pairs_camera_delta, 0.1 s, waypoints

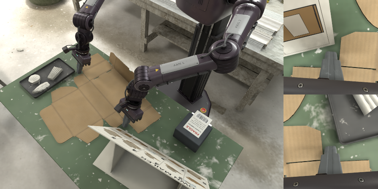R -340 -127 1147, -31 72 63, -63 -65 43, 0. L -75 135 962, -29 75 60, -64 -62 46, 0. Base. Camera 1690, 3 -59 -80

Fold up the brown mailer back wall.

R: position x=+8 y=+10 z=-5 rotation rx=-0.1 ry=+0.1 rz=-0.1 | L: position x=-9 y=-7 z=+8 rotation rx=+1.4 ry=+0.3 rz=-0.1 grip=+1 | base forward=+0 left=+0 turn_left=+0.0
